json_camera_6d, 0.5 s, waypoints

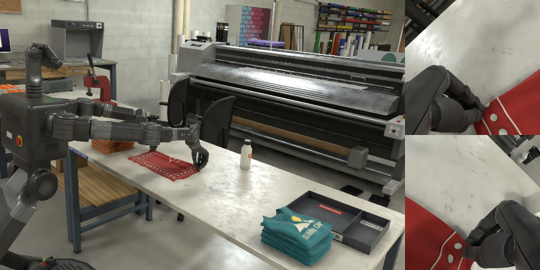R -30 165 1912, -11 96 26, 65 -13 75, 0, tips 14 39 126, 17 53 126, 4 51 127, -12 47 122, -28 49 109. L -288 77 2124, -11 96 25, -65 12 -75, 0, tips 15 -43 125, 23 -48 125, 5 -49 126, -13 -47 122, -28 -49 110. Base. Camera 778, 6 -95 -31
{"right": {"position": [-0.030, 0.165, 1.912], "rotation": [-0.753, -0.246, 0.610, 0.649, -0.128, 0.750], "gripper": 0.000, "thumb": [0.014, 0.039, 0.126], "index": [0.017, 0.053, 0.126], "middle": [0.004, 0.051, 0.127], "ring": [-0.012, 0.047, 0.122], "little": [-0.028, 0.049, 0.109]}, "left": {"position": [-0.288, 0.077, 2.124], "rotation": [0.748, 0.247, -0.616, -0.654, 0.118, -0.747], "gripper": 0.000, "thumb": [0.015, -0.043, 0.125], "index": [0.023, -0.048, 0.125], "middle": [0.005, -0.049, 0.126], "ring": [-0.013, -0.047, 0.122], "little": [-0.028, -0.049, 0.110]}, "base": [0.000, 0.000, 0.000]}

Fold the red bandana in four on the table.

{"right": {"position": [-0.029, 0.164, 1.911], "rotation": [-0.753, -0.246, 0.611, 0.649, -0.125, 0.750], "gripper": 0.000, "thumb": [0.018, 0.070, 0.112], "index": [0.019, 0.037, 0.119], "middle": [0.005, 0.041, 0.121], "ring": [-0.012, 0.048, 0.121], "little": [-0.028, 0.049, 0.109]}, "left": {"position": [-0.288, 0.077, 2.124], "rotation": [0.748, 0.248, -0.616, -0.654, 0.120, -0.747], "gripper": 0.000, "thumb": [0.018, -0.069, 0.113], "index": [0.019, -0.034, 0.118], "middle": [0.005, -0.041, 0.121], "ring": [-0.013, -0.048, 0.122], "little": [-0.028, -0.049, 0.110]}, "base": [0.000, 0.000, 0.000]}
